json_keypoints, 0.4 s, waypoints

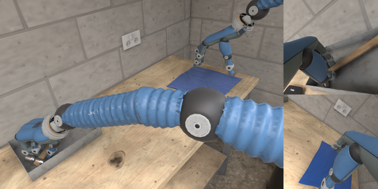R 734 -175 169, 0 0 -100, 100 0 0, 154, tips 26 -17 196, 37 167 199, 7 168 200, -22 168 194. L 1034 623 35, 22 14 -96, -85 -45 -26, 17, tips 27 -51 198, 41 -95 200, 11 -94 199, -19 -69 90. Camera 309 712 649, 62 -56 -55, -71 -70 -9
{"right": {"points": [734.6, -174.5, 288.7, 647.5, -174.8, 168.9, 821.1, -174.8, 168.5], "thumb": [26.3, -17.3, 196.4], "index": [37.1, 167.0, 198.5], "middle": [7.0, 167.9, 199.6], "ring": [-22.1, 168.4, 193.7]}, "left": {"points": [1007.6, 606.7, 151.2, 1018.4, 614.8, 30.5, 1050.4, 631.7, 40.4], "thumb": [26.5, -51.2, 198.2], "index": [41.0, -95.5, 199.8], "middle": [10.8, -93.8, 199.4], "ring": [-19.1, -69.1, 90.2]}}

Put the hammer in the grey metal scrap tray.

{"right": {"points": [734.6, -174.5, 288.8, 647.5, -174.7, 169.0, 821.1, -174.8, 168.5]}, "left": {"points": [1007.8, 606.4, 150.5, 1018.6, 614.2, 29.7, 1051.4, 631.6, 39.9], "thumb": [26.5, -49.4, 198.3], "index": [40.9, -97.1, 199.9], "middle": [10.8, -95.5, 199.5], "ring": [-19.0, -69.2, 90.2]}}
